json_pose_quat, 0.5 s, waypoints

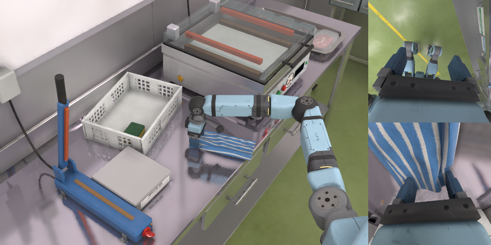R 362 -824 865, 0 0 -100, 45 89 0, 66. L 575 -14 1031, 0 0 -100, 0 -100 0, 94. Camera 609 420 2071, -11 -74 -66, -99 15 1
{"right": {"position": [0.362, -0.824, 0.865], "rotation": [0.002, -0.231, -0.973, 0.001], "gripper": 0.066}, "left": {"position": [0.575, -0.014, 1.031], "rotation": [0.000, 1.000, 0.000, 0.000], "gripper": 0.094}}

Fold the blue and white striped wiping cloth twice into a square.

{"right": {"position": [0.361, -0.826, 0.862], "rotation": [0.005, -0.231, -0.973, 0.003], "gripper": 0.070}}
